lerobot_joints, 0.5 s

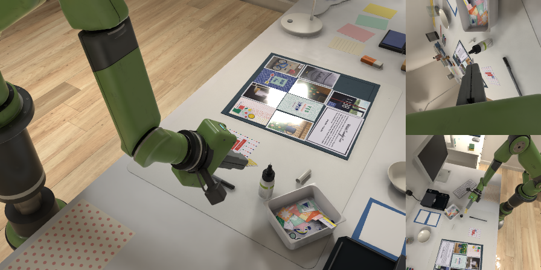R joints -9 50 118 101 53 -90, 429 221 126, 34 71 -62, -26 -56 -79, 0. Camera 649 -240 683, -41 60 -69, 83 56 0
{"j1.pos": -8.7, "j2.pos": 50.2, "j3.pos": 117.7, "j4.pos": 100.6, "j5.pos": 53.4, "j6.pos": -90.4, "grip.pos": 0}

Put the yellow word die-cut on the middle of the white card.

{"j1.pos": -20.8, "j2.pos": 50.8, "j3.pos": 122.5, "j4.pos": 111.7, "j5.pos": 53.6, "j6.pos": -97.0, "grip.pos": 0}
